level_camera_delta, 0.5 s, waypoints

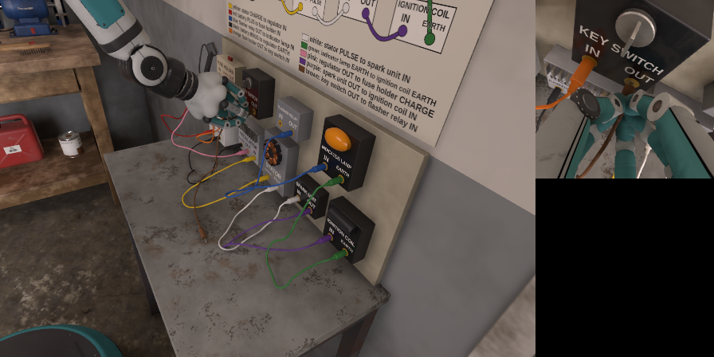R -46 344 725, 66 56 49, 29 41 -86, 4, tips 0 -9 146, 7 -1 146, 4 8 147, -7 11 147, -13 -5 147. Base. Camera 553, 3 59 80, 100 -5 0

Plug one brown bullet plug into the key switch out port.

R508499505500500500496t500508495i488503493m494489492r508488492l512505493 B500500500
